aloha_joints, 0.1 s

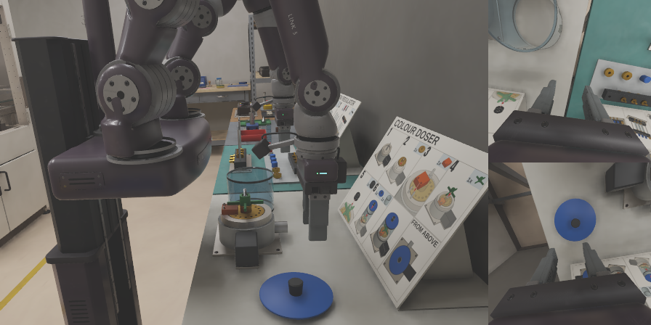R joints 12 23 17 125 0 16 -12, 354 -250 160, -2 0 -100, 0 100 0, 50. L joints 21 24 19 120 0 17 -21, 359 302 159, 0 0 -100, 0 100 0, 52. Torso joints 828. Base. Camera 251 -812 443, -2 96 -29, 100 0 -5
[0.368, 0.411, 0.325, 2.095, 0.000, 0.302, -0.372, 0.55, 0.209, 0.400, 0.296, 2.174, 0.002, 0.283, -0.211, 0.53, 0.828, 0.000, 0.000, 0.000]

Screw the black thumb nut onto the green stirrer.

[0.375, 0.396, 0.329, 2.112, 0.005, 0.292, -0.383, 0.55, 0.213, 0.385, 0.299, 2.192, 0.005, 0.272, -0.217, 0.53, 0.828, 0.029, 0.000, 0.000]
